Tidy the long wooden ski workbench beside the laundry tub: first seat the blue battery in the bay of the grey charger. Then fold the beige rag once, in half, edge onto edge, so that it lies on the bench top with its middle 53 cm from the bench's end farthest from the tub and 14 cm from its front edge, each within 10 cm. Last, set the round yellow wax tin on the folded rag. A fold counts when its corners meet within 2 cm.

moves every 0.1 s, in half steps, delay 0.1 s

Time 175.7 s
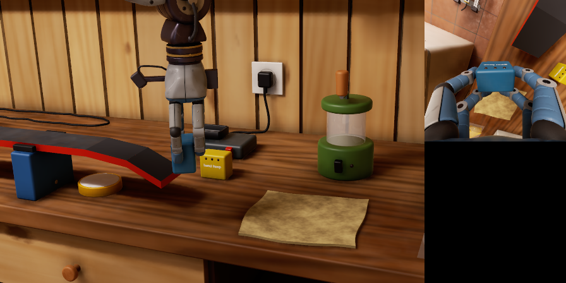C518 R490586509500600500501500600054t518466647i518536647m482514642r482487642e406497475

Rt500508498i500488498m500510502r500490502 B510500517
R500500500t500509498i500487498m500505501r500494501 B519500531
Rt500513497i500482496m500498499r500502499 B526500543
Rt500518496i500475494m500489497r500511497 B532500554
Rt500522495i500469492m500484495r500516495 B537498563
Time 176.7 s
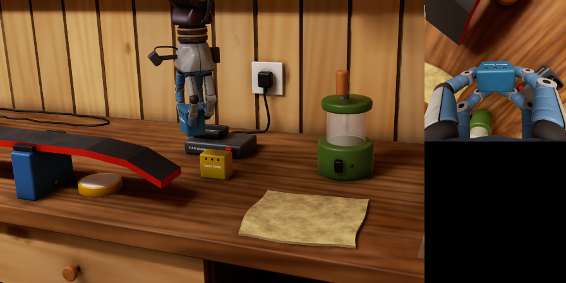C518 R490585573500600500465500594054t518466647i518536647m482516643r482485643e425496514

Rt500507498i500488498m500507501r500492501 B538485577
Rt500510498i500485497m500499499r500499499 B534485571
Rt500515497i500478495m500491497r500507498 B529486564
Rt500521495i500470492m500483495r500516495 B523486556
Rt500523494i500467490m500483494r500516494 B517488546
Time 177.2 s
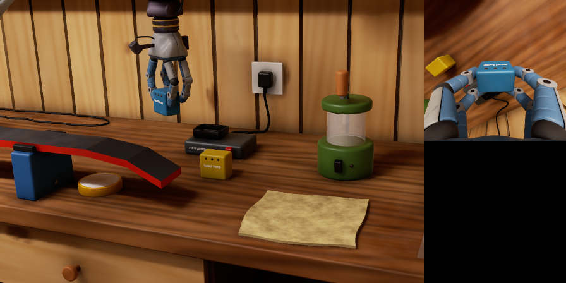C518 R473586612500600500442500582054t518466646i518536647m482520643r482481644e424496536

Rt500520495i500470492m500491497r500508497 B513491533
Rt500517496i500475494m500506503r500495502 B508494520
Rt500513497i500481496m500516506r500486505 B503497508
Rt500510498i500485497m500518505r500484505
Rt500508499i500487498m500511503r500490503
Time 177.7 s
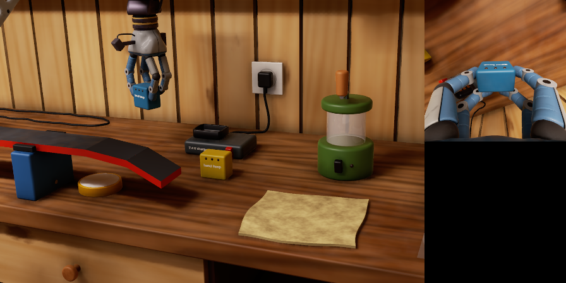C518 R464585622500600500436500576055t518466646i518536647m482521645r482480644e422496541

Rt500509499i500485498m500501500r500497501
Rt500514497i500479495m500492497r500506498
Rt500519495i500472493m500485495r500514496
Rr500512496
Ri500474493m500494498r500506498
